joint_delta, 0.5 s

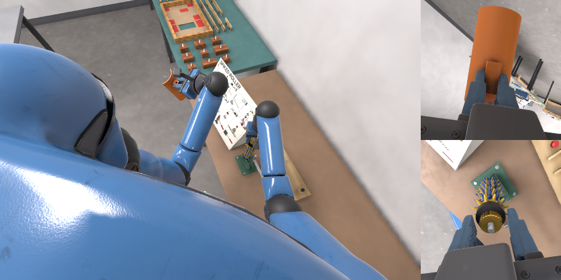R joints -33 25 79 0 -104 7, 501 57 1009, 0 0 -100, 44 -90 0, 44. L joints 2 8 121 -57 -103 -106, 470 408 1200, 14 82 -56, -95 -5 -32, 17. Torso joints 842. Base. Camera 85 33 1747, 39 23 -89, 51 -86 0

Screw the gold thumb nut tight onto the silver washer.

R500499502500500163500 L500500500500500500492 B500500500
